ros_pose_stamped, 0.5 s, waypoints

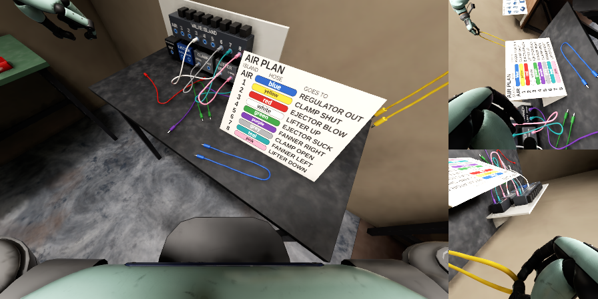R 441 -533 430, 39 -36 -85, 68 73 0, 0, tips 15 31 91, 16 44 92, 5 38 53. L 476 290 377, 42 -1 -91, 0 100 -1, 12, tips 14 -22 90, 14 -57 91, 6 -36 62. Base. Head 0 52. Camera 122 0 519, 52 0 -85, 0 -100 0
right_pose: {position: {x: 0.4409, y: -0.5325, z: 0.4304}, orientation: {x: 0.353, y: 0.894, z: -0.101, w: 0.258}}
right_gripper: {position: 0.0000}
right_thumb: {thumb_x: 0.0145, thumb_y: 0.0307, thumb_z: 0.0912}
right_index: {index_x: 0.0160, index_y: 0.0437, index_z: 0.0923}
right_middle: {middle_x: 0.0053, middle_y: 0.0377, middle_z: 0.0526}
left_pose: {position: {x: 0.4758, y: 0.2897, z: 0.3766}, orientation: {x: 0.001, y: 0.977, z: -0.003, w: 0.214}}
left_gripper: {position: 0.0119}
left_thumb: {thumb_x: 0.0143, thumb_y: -0.0222, thumb_z: 0.0903}
left_index: {index_x: 0.0143, index_y: -0.0569, index_z: 0.0915}
left_middle: {middle_x: 0.0055, middle_y: -0.0364, middle_z: 0.0620}
base: {forward: 0.0000, left: 0.0000, turn_left: 0.000}
head: {pan: 0.001, tilt: 0.908}

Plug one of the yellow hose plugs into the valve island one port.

right_pose: {position: {x: 0.4383, y: -0.5344, z: 0.4301}, orientation: {x: 0.353, y: 0.894, z: -0.101, w: 0.256}}
right_gripper: {position: 0.0010}
right_thumb: {thumb_x: 0.0156, thumb_y: 0.0397, thumb_z: 0.0862}
right_index: {index_x: 0.0181, index_y: 0.0347, index_z: 0.0863}
left_pose: {position: {x: 0.4763, y: 0.2892, z: 0.3767}, orientation: {x: 0.001, y: 0.976, z: -0.003, w: 0.217}}
left_gripper: {position: 0.0132}
left_thumb: {thumb_x: 0.0143, thumb_y: -0.0223, thumb_z: 0.0903}
left_index: {index_x: 0.0138, index_y: -0.0580, index_z: 0.0918}
left_middle: {middle_x: 0.0055, middle_y: -0.0368, middle_z: 0.0616}
base: {forward: -0.0001, left: -0.0005, turn_left: 0.001}
